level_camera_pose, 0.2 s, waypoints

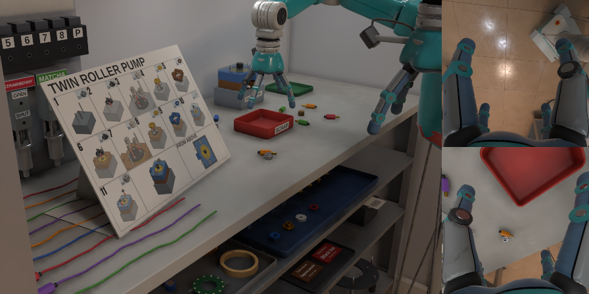R 119 369 1242, 0 100 0, 87 0 -49, 126, tips 0 -73 123, 92 0 112, 0 72 123, -92 0 112. L 274 218 630, 0 100 0, -19 0 98, 126, tips 0 73 123, 73 0 123, 0 -73 123, -73 0 123. Base. Camera 484, 0 37 93, 100 -1 0
R530592561500600500587500451126t500500500i500500500m500500500r500500500 L568555408500600500481500598126t500500500i500500500m500500500r500500500 B500500500

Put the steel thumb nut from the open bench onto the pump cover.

R530592561500600500587500451119t500511500i504500497m500492500r496500496
